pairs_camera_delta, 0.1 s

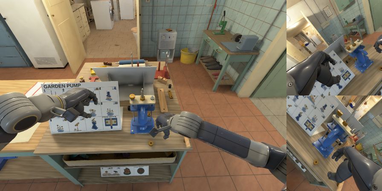R 91 169 629, 0 73 69, -29 -66 69, 45, tips 15 17 124, 24 77 125, 6 77 125, -10 40 66, -21 39 60. L -196 50 511, 18 52 84, -24 85 -48, 24, tips 15 -19 124, 15 -74 125, 7 -43 75, -10 -40 66, -22 -39 59. Base. Head 0 43. Camera 716, 0 -73 -68

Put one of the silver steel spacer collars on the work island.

R: position x=+7 y=-46 z=-22 rotation rx=-0.6 ry=+3.7 rz=+3.4 grip=-1 thumb thumb_x=+0 thumb_y=-1 thumb_z=+0 index index_x=+0 index_y=-1 index_z=+0 ring ring_x=+0 ring_y=+0 ring_z=+0 little little_x=+0 little_y=+0 little_z=+0 | L: position x=+0 y=+0 z=+0 grip=-1 thumb thumb_x=+0 thumb_y=-1 thumb_z=+0 index index_x=+0 index_y=+0 index_z=+0 middle middle_x=+0 middle_y=+0 middle_z=+0 ring ring_x=+0 ring_y=+0 ring_z=+0 little little_x=+0 little_y=+0 little_z=+0 | base forward=+0 left=+0 turn_left=+0.0
